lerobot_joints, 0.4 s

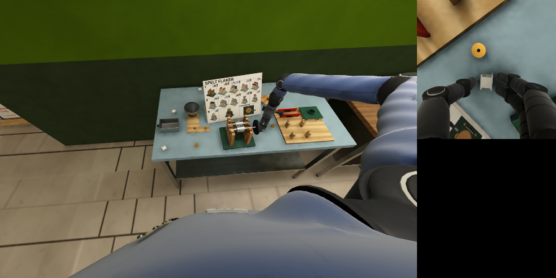R joints 68 59 -97 83 -61 -13 -26, 740 -562 15, 6 -6 -100, -75 66 -9, 37, tips 0 -31 177, 15 29 178, -15 29 178. Torso joints 931. Base. Camera 126 -24 899, 53 -11 -84, -20 -98 0
{"j1.pos": 67.8, "j2.pos": 58.5, "j3.pos": -97.0, "j4.pos": 82.8, "j5.pos": -60.6, "j6.pos": -13.0, "j7.pos": -25.9, "grip.pos": 25, "thumb_x.pos": 0.0, "thumb_y.pos": -30.8, "thumb_z.pos": 176.6, "index_x.pos": 15.2, "index_y.pos": 29.2, "index_z.pos": 178.4, "middle_x.pos": -15.2, "middle_y.pos": 29.2, "middle_z.pos": 178.3, "t1.pos": 930.9, "forward.pos": 0.0, "left.pos": 0.0, "turn_left.pos": 0.0}

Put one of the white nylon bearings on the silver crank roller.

{"j1.pos": 67.5, "j2.pos": 58.3, "j3.pos": -97.0, "j4.pos": 82.4, "j5.pos": -60.1, "j6.pos": -13.1, "j7.pos": -26.1, "grip.pos": 25, "thumb_x.pos": 0.0, "thumb_y.pos": -30.5, "thumb_z.pos": 177.0, "index_x.pos": 15.2, "index_y.pos": 29.0, "index_z.pos": 178.5, "middle_x.pos": -15.2, "middle_y.pos": 29.1, "middle_z.pos": 178.8, "t1.pos": 930.9, "forward.pos": 0.1, "left.pos": 0.0, "turn_left.pos": 0.0}
